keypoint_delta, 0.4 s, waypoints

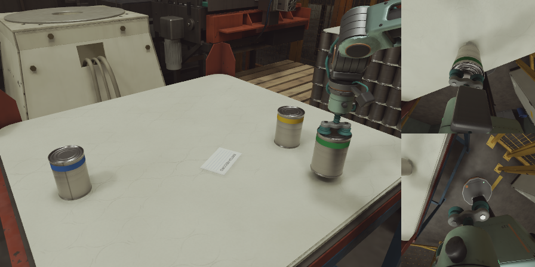R 596 212 476, 0 100 0, 99 0 -15, 40. L 329 369 679, 0 100 0, 99 0 -15, 0. Camera 532, -1 48 88, 100 1 0

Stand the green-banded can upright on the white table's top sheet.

R500500498501499501501499501 L448473466500500500500500500
